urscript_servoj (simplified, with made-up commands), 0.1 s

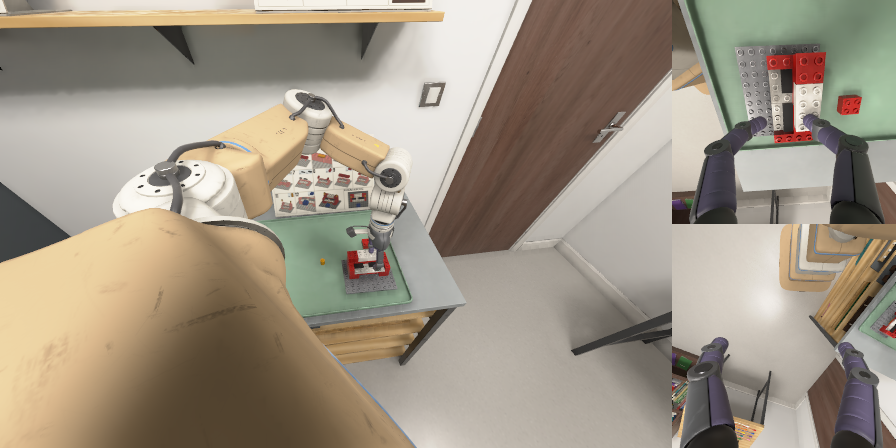R joints 149 27 -103 114 -83 53 84, 284 -201 455, 0 0 -100, 0 100 0, 126, tips 0 -74 146, 0 74 147. L joints 88 47 -111 100 -69 -6 26, 366 344 95, 1 2 -100, 45 89 2, 43, tips 0 31 148, 0 -28 147. Torso joints 602. Base. Head 58 46. Camera 59 68 652, 37 59 -72, 84 -54 0
right: servoj([2.6019, 0.4663, -1.8003, 1.9812, -1.4530, 0.9337, 1.4622])
right: rq_move(0)
right: set_thumb([0.000, -0.074, 0.146])
right: set_index([0.000, 0.074, 0.147])
left: servoj([1.5435, 0.8191, -1.9374, 1.7495, -1.2019, -0.1091, 0.4562])
left: rq_move(169)
left: set_thumb([0.000, 0.031, 0.148])
left: set_index([0.000, -0.028, 0.147])
set_torso([0.602])
set_base([0.000, 0.000, 0.0000])
set_head([1.0062, 0.8000])

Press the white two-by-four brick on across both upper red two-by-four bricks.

right: servoj([2.6059, 0.4708, -1.7929, 1.9919, -1.4521, 0.9369, 1.4726])
left: servoj([1.5955, 0.8489, -1.9104, 1.7928, -1.2550, -0.0656, 0.4688])
left: rq_move(158)
left: set_thumb([0.000, 0.036, 0.149])
set_base([0.000, 0.000, 0.0004])
